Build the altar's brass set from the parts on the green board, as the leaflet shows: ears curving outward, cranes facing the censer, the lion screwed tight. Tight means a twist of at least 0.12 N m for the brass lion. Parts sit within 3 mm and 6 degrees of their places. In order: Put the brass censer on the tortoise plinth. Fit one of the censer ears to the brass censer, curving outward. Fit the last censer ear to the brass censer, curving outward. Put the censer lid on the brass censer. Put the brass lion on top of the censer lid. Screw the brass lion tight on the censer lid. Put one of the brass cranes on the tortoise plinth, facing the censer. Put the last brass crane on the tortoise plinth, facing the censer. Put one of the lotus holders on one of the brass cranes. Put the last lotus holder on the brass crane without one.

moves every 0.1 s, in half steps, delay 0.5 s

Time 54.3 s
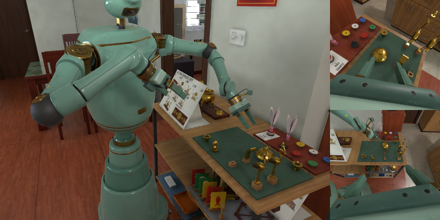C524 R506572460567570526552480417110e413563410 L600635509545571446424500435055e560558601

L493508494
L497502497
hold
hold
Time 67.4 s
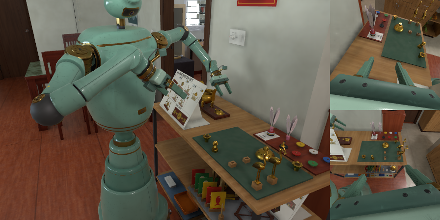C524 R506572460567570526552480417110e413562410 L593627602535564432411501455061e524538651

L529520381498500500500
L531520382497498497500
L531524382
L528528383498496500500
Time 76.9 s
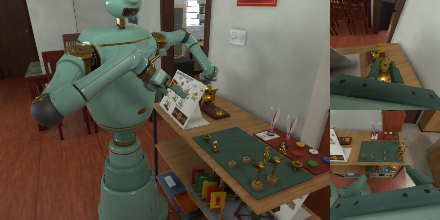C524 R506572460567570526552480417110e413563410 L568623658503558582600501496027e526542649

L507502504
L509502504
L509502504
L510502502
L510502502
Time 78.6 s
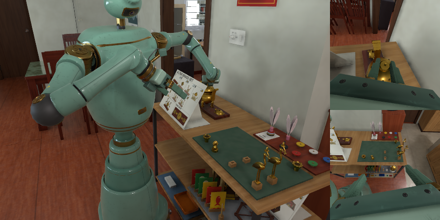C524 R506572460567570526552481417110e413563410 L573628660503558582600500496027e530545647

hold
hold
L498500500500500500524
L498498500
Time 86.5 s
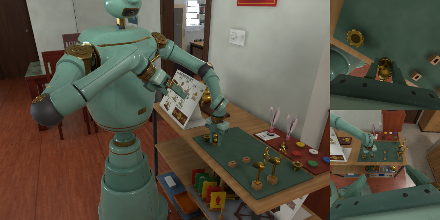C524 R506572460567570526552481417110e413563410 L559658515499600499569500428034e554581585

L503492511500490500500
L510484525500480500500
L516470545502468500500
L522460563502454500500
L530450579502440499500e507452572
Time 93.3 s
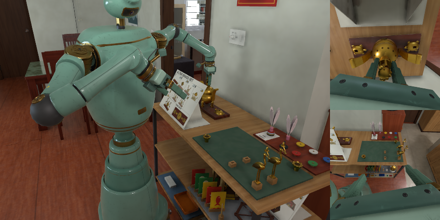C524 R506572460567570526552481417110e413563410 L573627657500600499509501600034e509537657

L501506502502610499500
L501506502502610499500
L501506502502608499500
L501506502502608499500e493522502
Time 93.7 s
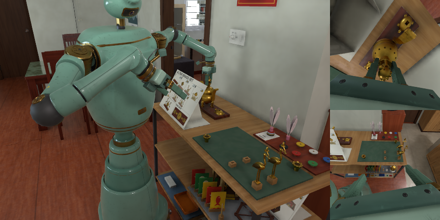C524 R506572460567570526552481417110e413563410 L573627657500600499579501561034e507540658

L502506500502610500500
L502506500500610500500
L500506500500610500500e489522502
L500506498500610500500
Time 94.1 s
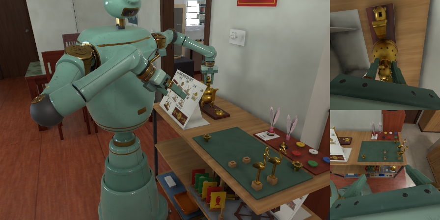C524 R506572460567570526552481417110e413563410 L573626657500600500599500484034e506544658

L500506498500606500500
L500506498500588500500e496516501
L500504498500566500514
L500504498500536500500
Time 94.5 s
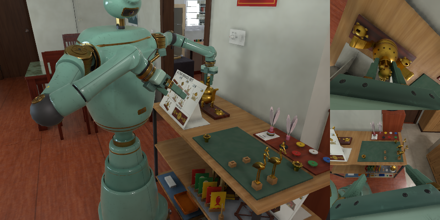C524 R506572460567570526552481417110e413563410 L573626658500600500564500423034e505546658

hold
L500500500500502500500
L500498500500496500500
L500498500500474500500
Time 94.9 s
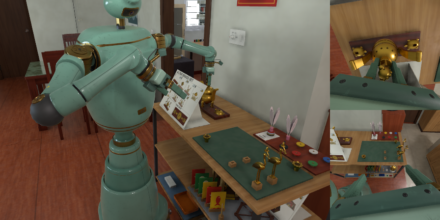C524 R506572460567570526552480417110e413563410 L573626657501600500498500400034e503550659

L500498500500448500500e502496500
L500498500500420500500
L498498501500400500500
L498498501500392500500e502486500
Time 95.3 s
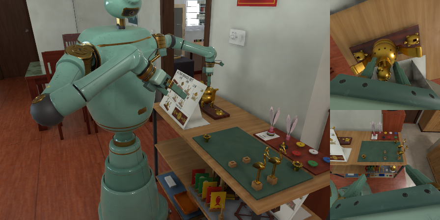C524 R506572460567570526552480417110e413563410 L573627657501600500487500401048e503551659

L500498500500390498500
L500498500500390498500
L500500500498390500500
L500498500498390500500e509486498
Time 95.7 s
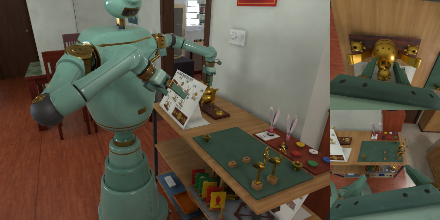C524 R506572460567570526552480417110e413563410 L573627657500600500533500406048e504550659

L500498502500390500500
L500498502500390500500
L500498500500390500500e507486498
L498498500498390500500
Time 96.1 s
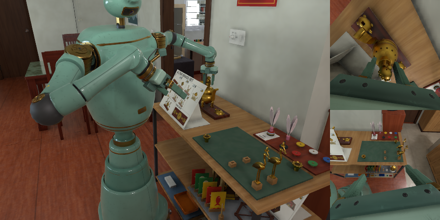C524 R506572460567570526552480417110e413562410 L573627657501600500596499471048e505544658

L500498500498390500500
L500498500500390500500
L500498500500392500500e509486496
L500498500498392500500
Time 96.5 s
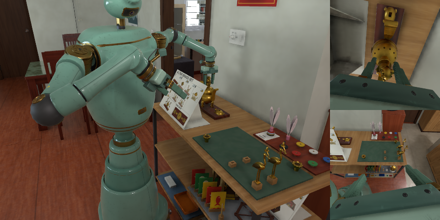C524 R506572460567570526552480417110e413563410 L573627658500600500586500551048e507541658

L500498500498390500500
L500498500500390500500e509486496
L500500500500390500500
L500500500499390498500
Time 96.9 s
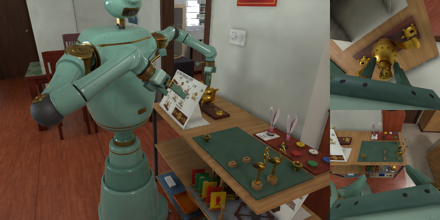C524 R506572460567570526552481417110e413563410 L573626657500600500520500598048e509537657

L500498500498394500500
L500498500498410500500e507490496
L500500500500434500460
L500498500500464500460
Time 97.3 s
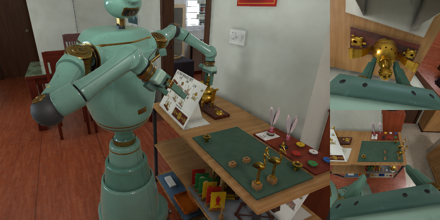C524 R506572460567570526552480417110e413562410 L573626657500600500441500581048e511534656

L500498500500488500466
hold
hold
hold
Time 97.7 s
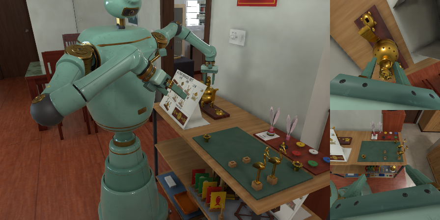C524 R506572460567570526552481417110e413563410 L573627657500600499405501531047e513531655

L500500500500526500500
L500502500500554500500
L498502500500580500500
L498502500502600500500e488518507
L498502500502608500500
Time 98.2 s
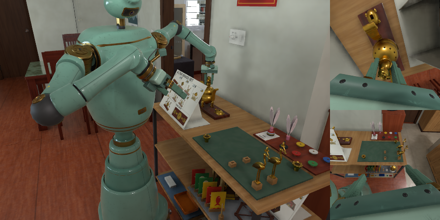C524 R506572460567570526552480417110e413563410 L573627658500600499402500521034e513530655

L498502500500608502500
L498502500501608502500
L498504501502610500500e488520505
L498504501502610500500
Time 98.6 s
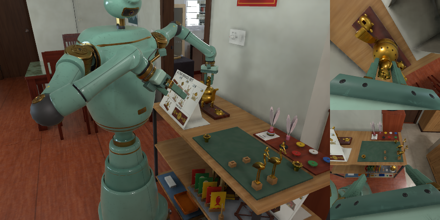C524 R506572460567570526552481417110e413563410 L573627658500600499416501555034e512532655

L498504501502608500500
L498504501502608500500e491518504
L498504501502610500500
L497504503502610500500
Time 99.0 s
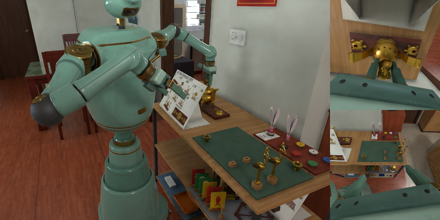C524 R506572460567570526552481417110e413563410 L573626657500600499483501599034e510535656

L497504503502610500500e489520503
L497504503504610499500
L497504503502608499500
L497504503502608500500e493520502
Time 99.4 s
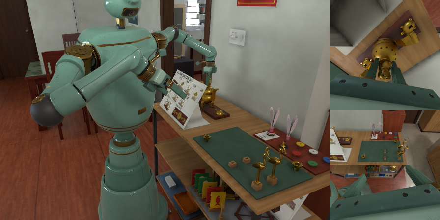C524 R506572460567570526552481417110e413563410 L573626657500600499569501573034e508540658

L500506502502610500500
L500506502502610500500
L500506502500610500500e489522502
L500506502500610500500
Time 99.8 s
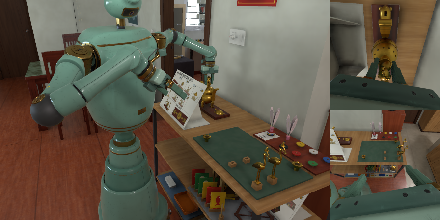C524 R506572460567570526552481417110e413563410 L573626657500600500600500509034e506543658

L500506502500606500500
L500504502500588500500e494518501
L500504500500566500514
L500502500500536500500
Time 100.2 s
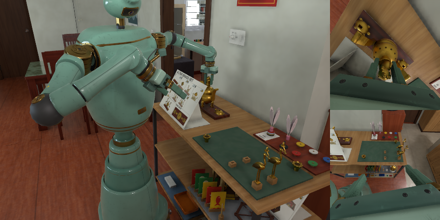C524 R506572460567570526552481417110e413562410 L573626657501600500567500425034e504548659

hold
hold
L498500500500496500500
L500500500500474500500
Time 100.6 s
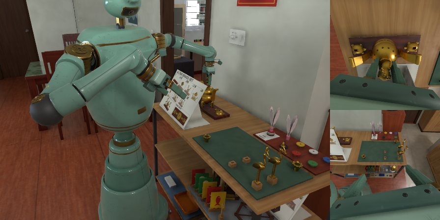C524 R506572460567570526552481417110e413563410 L573626657501600499501499400039e503551659

L500500500500446500500
L500498500500418500500e502490500
L500498500500396500500
L500498502500388500500
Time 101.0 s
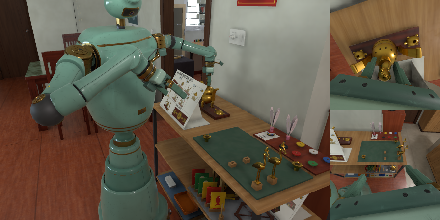C524 R506572460567570526552480417110e413563410 L573627657501600499491499400048e503551659

L500500502500386500500e504482499
L500498500500386500500
L500498500500386500500
L500498500500386500500e509484498
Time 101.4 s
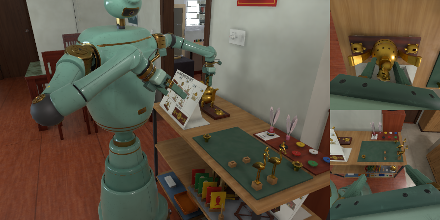C524 R506572460567570526552480417110e413562410 L573627657501600500538499408048e504549659

L498500500500386500500
L498500500500386500500
L500498500498384500500e511482497
L500498500498384500500
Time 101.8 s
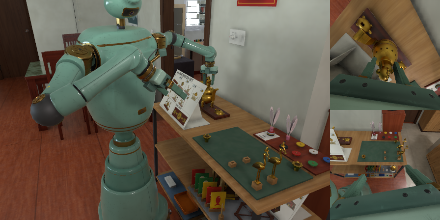C524 R506572460567570526552481417110e413563410 L573627658501600500591500459048e505545658

L500498500500386500500e505486497
L500500500500386500500
L500500500500386500500
L500498500498386500500
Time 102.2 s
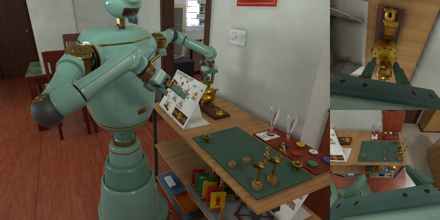C524 R506572460567570526552480417110e413563410 L573627658500600501591500542048e507541658

L500498500499386498500e505486497
L500498500500386498500
L500498500500388500500
L500500500498388500500
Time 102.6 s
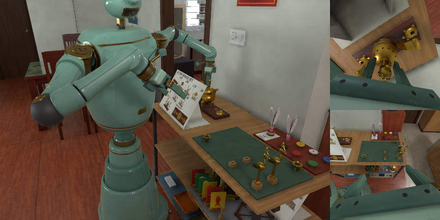C524 R506572460567570526552480417110e413563410 L573627658500600500526500597048e509538657

L500500500498390500500e507488496
L500498500498408500500
L500498500500430498460
L500500500500462500460
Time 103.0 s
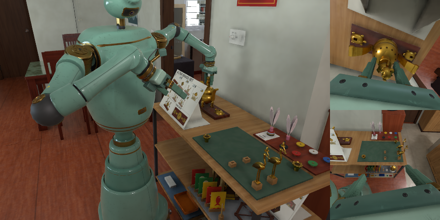C524 R506572460567570526552480417110e413563410 L573627658500600500443500582048e511534656

L500500500500488500460
L500498500500500500490
L500498500500502500490
L500498500500500500490
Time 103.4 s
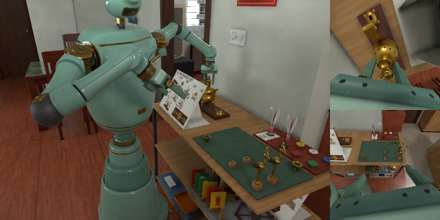C524 R506572460567570526552480417110e413562410 L573627657500600499402500518048e513530655

hold
hold
hold
hold
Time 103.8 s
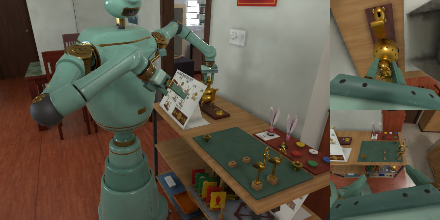C524 R506572460567570526552480417110e413563410 L573627658500600499400500500033e514529654

L500500500500526500500
L500502500500556500500
L500502500500584500500e490516506
L500502500500604500500
L498504500502612500500
L498504500502614500500e492520506
L498504500501614502500
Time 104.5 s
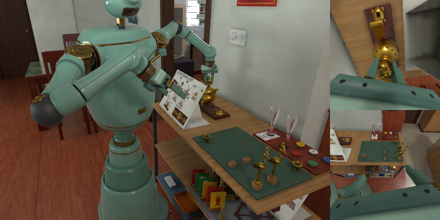C524 R506572460567570526552480417110e413563410 L573627658501600499400501508033e513530654

L498504501501614502500
L498504501502614500500e488520505
L498504501504614501500
L498504501504614501500
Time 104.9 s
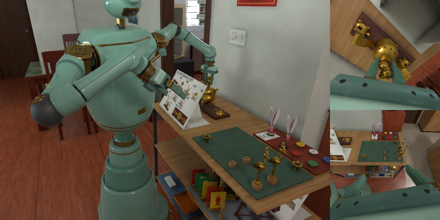C524 R506572460567570526552481417110e413563410 L573627657501600499431501572033e511533656

L498506501504614501500e489516503
L497506503504614501500
L497506503502614499500
L498506501502616499500e491522504
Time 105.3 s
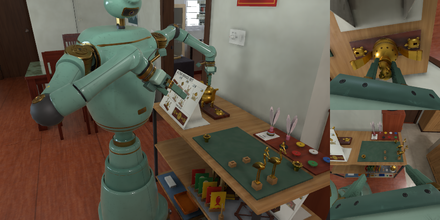C524 R506572460567570526552481417110e413563410 L573627657500600498509502600033e509537657

L498506501502616499500
L498506501502614499500
L498506501502614499500e487518503
L498506501500614498500
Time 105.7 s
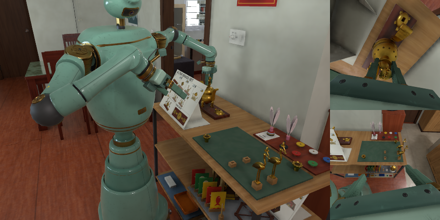C524 R506572460567570526552481417110e413563410 L573626657500600499582501558033e508541658

L498506501500614498500e487524503
L498506501500614498500
L498506501500610498500e491524502
L498506500498592500500
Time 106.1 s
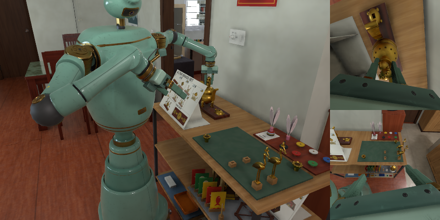C524 R506572460567570526552481417110e413563410 L573626657500600500594500465033e506545658

L498504500498570500514
L498504500498540500500
hold
hold
